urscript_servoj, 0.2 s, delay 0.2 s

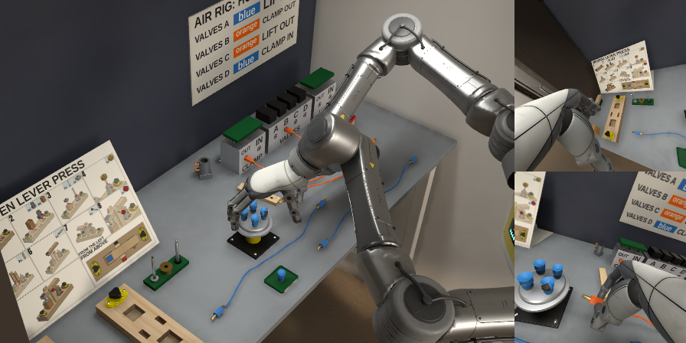R joints 82 81 -97 117 -132 69 -49, 579 -375 85, 24 17 -96, 56 -83 -1, 0, tips 18 39 121, 20 62 123, 7 47 75, -11 43 67. L joints 92 33 -59 100 62 -99 81, 674 -30 355, 0 0 -100, -100 0 0, 104, tips 9 10 133, 25 -112 135, 6 -113 135, -11 -113 131. Torso joints 731. Base. Camera 775 931 1276, -6 -76 -64, -100 6 3
servoj([1.4335, 1.4100, -1.6867, 2.0433, -2.3062, 1.2060, -0.8577]) # right
rq_move(255) # right
set_thumb([0.018, 0.039, 0.121]) # right
set_index([0.020, 0.062, 0.123]) # right
set_middle([0.007, 0.047, 0.075]) # right
set_ring([-0.011, 0.043, 0.067]) # right
servoj([1.6137, 0.5715, -1.0370, 1.7511, 1.0800, -1.7314, 1.4059]) # left
rq_move(0) # left
set_thumb([0.009, 0.010, 0.133]) # left
set_index([0.025, -0.112, 0.135]) # left
set_middle([0.006, -0.113, 0.135]) # left
set_ring([-0.011, -0.113, 0.131]) # left
set_torso([0.731])
set_base([0.000, 0.000, 0.0000])

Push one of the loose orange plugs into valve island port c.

servoj([1.4513, 1.5145, -1.6962, 2.0108, -2.1819, 1.3521, -0.7064]) # right
set_thumb([0.020, 0.062, 0.111]) # right
set_index([0.024, 0.039, 0.108]) # right
set_middle([0.007, 0.047, 0.071]) # right
set_ring([-0.011, 0.044, 0.063]) # right
servoj([1.6138, 0.5702, -1.0378, 1.7508, 1.0791, -1.7314, 1.4069]) # left
set_base([0.000, 0.000, -0.0001])
